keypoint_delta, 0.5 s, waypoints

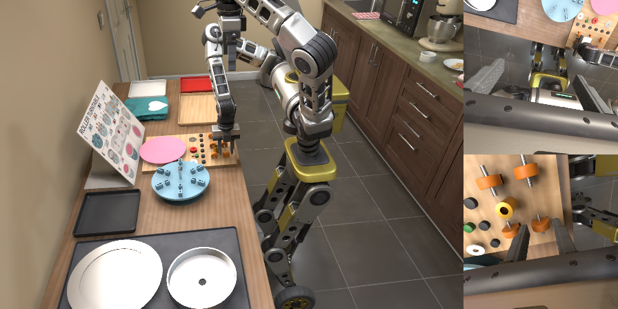R -23 869 1173, 0 100 1, 99 0 13, 38. L -7 373 946, 0 100 0, -13 0 99, 110. Base. Camera 921, 0 60 80, 100 0 0

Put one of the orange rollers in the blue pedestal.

R501514500499501500499501500 L500500500 B500500500
